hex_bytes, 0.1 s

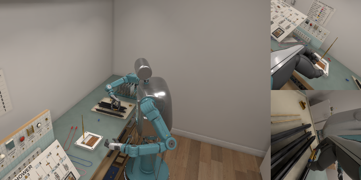R -139 1074 1660, -12 84 -53, 97 -1 -24, 30, tips 15 16 124, 15 77 125, 6 45 62. L -128 1014 1138, -38 26 89, 92 0 39, 31, tips 15 -23 125, 21 -70 125, 4 -70 125. Base. Camera 1125, 3 46 89, 100 -6 0

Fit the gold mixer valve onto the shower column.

7AD804782800800800D83800800800800800800800800800800800800800800800AD0800800800800800800800800800800800800
